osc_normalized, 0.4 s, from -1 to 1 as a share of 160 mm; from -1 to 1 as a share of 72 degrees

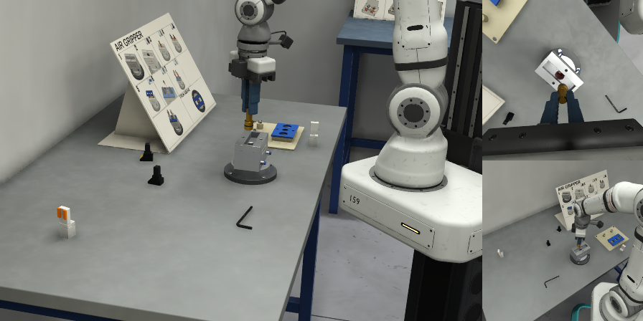R 262 -301 167, 0 0 -100, 0 100 0, 13. Base. Camera 1234 954 681, -56 -74 -37, -81 59 4

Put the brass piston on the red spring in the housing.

[-0.078, -0.031, -0.121, 0.000, 0.000, 0.000, 1.00, 0.000, 0.000, 0.000]
